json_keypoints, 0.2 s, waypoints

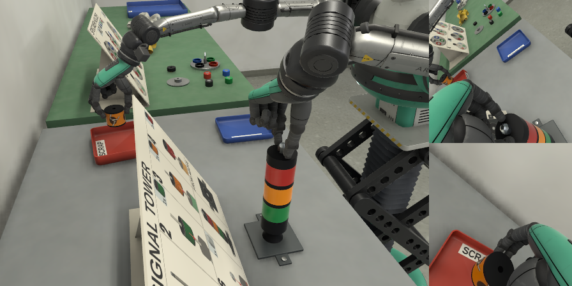R 751 -93 109, -1 -1 -100, 99 11 -1, 43, tips 15 18 124, 24 76 125, 6 76 126, -10 43 56, -22 42 51. L 433 300 217, 0 1 -100, -11 99 1, 12, tips 15 -28 125, 15 -66 125, 6 -44 70, -10 -41 61, -22 -40 55. Base. Camera 614 761 518, -13 -84 -53, -99 15 -1
{"right": {"points": [751.7, -91.6, 229.1, 719.4, -96.0, 109.4, 782.0, -89.2, 108.8], "thumb": [15.3, 17.6, 124.1], "index": [23.8, 75.8, 125.2], "middle": [6.3, 75.5, 125.6], "ring": [-9.9, 42.9, 55.9], "little": [-22.0, 42.0, 51.1]}, "left": {"points": [433.3, 298.9, 336.8, 431.5, 316.0, 216.9, 435.0, 284.3, 216.6], "thumb": [15.0, -27.8, 124.7], "index": [15.5, -65.9, 125.1], "middle": [6.4, -43.6, 69.7], "ring": [-10.4, -41.2, 61.0], "little": [-21.9, -39.9, 55.0]}, "base": [0.0, 0.0, 0.000]}

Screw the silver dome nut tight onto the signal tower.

{"right": {"points": [751.7, -91.6, 229.3, 726.9, -95.3, 109.5, 774.6, -90.1, 109.1], "thumb": [16.2, 31.8, 121.7], "index": [22.9, 68.1, 124.2], "middle": [6.2, 68.3, 124.0], "ring": [-10.0, 43.1, 55.7], "little": [-21.6, 42.0, 51.2]}, "left": {"points": [433.0, 299.8, 337.0, 424.8, 313.7, 217.0, 442.7, 287.0, 217.0], "thumb": [15.3, -27.6, 124.7], "index": [15.4, -64.9, 125.1], "middle": [6.3, -43.4, 71.8], "ring": [-9.3, -38.8, 63.8], "little": [-20.8, -38.3, 58.0]}, "base": [0.1, 0.0, 0.000]}
